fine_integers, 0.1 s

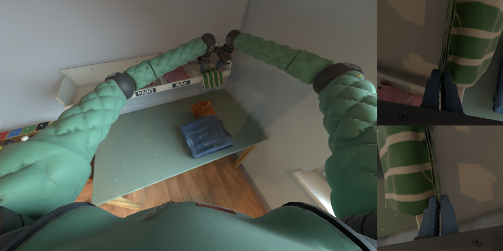R 1030 -210 1159, 30 23 -93, 83 42 37, 4. L 986 -96 1161, 38 3 -93, -90 -24 -37, 5. Base. Head 0 52. Camera 145 -4 1621, 61 0 -79, 0 -100 0
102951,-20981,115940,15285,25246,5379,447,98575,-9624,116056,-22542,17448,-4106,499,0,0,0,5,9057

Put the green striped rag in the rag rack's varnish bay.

105528,-20052,115512,15263,25187,5375,0,101186,-8632,115613,-22508,17434,-4144,611,3,3,3,5,9052
